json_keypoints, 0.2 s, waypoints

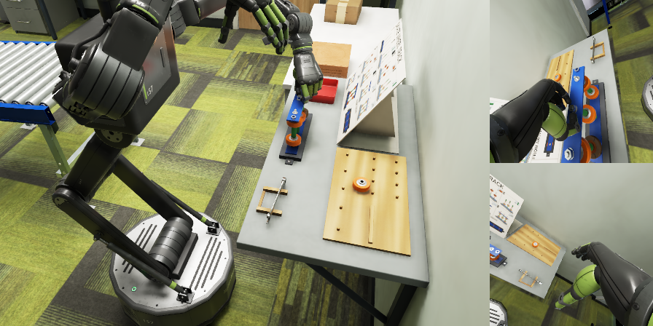R 405 -134 1282, 0 0 -100, 100 0 0, 96, tips 15 -12 123, 21 106 124, 4 106 125, -13 107 122, -28 104 102. L 464 209 944, 0 1 -100, -48 88 1, 10, tips 17 -29 107, 17 -65 108, 6 -43 74, -10 -40 66, -21 -39 60. Base. Camera 595 -816 1599, -22 71 -67, 96 27 -3
{"right": {"points": [405.1, -134.3, 1402.3, 346.8, -134.2, 1282.4, 462.8, -134.3, 1282.1], "thumb": [15.0, -12.0, 123.1], "index": [21.1, 105.6, 124.2], "middle": [4.0, 106.2, 125.3], "ring": [-12.5, 106.7, 121.6], "little": [-28.1, 104.4, 102.2]}, "left": {"points": [464.4, 208.3, 1064.4, 456.7, 222.4, 944.5, 471.3, 195.9, 944.3], "thumb": [17.4, -28.8, 106.6], "index": [17.4, -65.1, 108.0], "middle": [6.2, -43.1, 73.7], "ring": [-9.6, -40.1, 66.2], "little": [-20.9, -39.4, 59.9]}, "base": [0.0, 0.0, 0.000]}

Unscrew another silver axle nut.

{"right": {"points": [405.1, -134.2, 1402.2, 346.8, -133.9, 1282.4, 462.8, -134.1, 1282.0]}, "left": {"points": [463.8, 207.4, 1064.2, 461.5, 223.4, 944.3, 465.7, 193.2, 944.1], "thumb": [17.7, -28.4, 106.3], "index": [17.3, -65.0, 107.9], "middle": [6.2, -43.2, 73.9], "ring": [-9.7, -40.1, 66.3], "little": [-20.7, -39.4, 60.0]}}
